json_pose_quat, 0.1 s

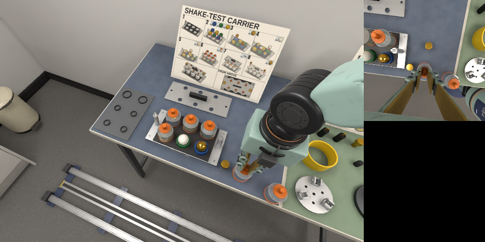R 596 -285 83, 0 0 -100, -100 0 0, 21. Base. Camera 713 -27 680, 20 -47 -86, -92 -39 0
{"arm": {"position": [0.596, -0.285, 0.083], "rotation": [0.000, 0.709, -0.705, -0.002], "gripper": 0.021}, "base": [0.000, 0.000, 0.000]}

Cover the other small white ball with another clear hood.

{"arm": {"rotation": [0.000, 0.709, -0.706, -0.001], "gripper": 0.009}}
